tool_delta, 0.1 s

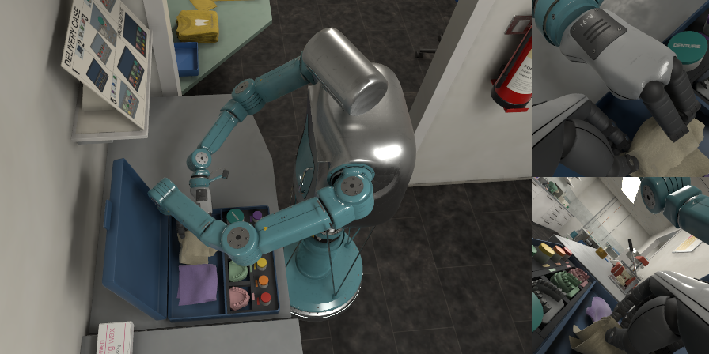R -137 1375 676, 0 85 -52, 11 -52 -85, 2, tips 15 39 124, 21 59 125, 4 54 126. L -209 1375 669, 9 85 -51, 5 -52 -85, 0, tips 16 -33 124, 22 -49 125, 4 -47 125. Base. Camera 1454, 3 84 54, 100 -4 0

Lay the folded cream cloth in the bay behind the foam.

R501488503505500500498t501507498i500496499m501495498 L500488503505500500499t500491498i498508497m500503498 B500500500
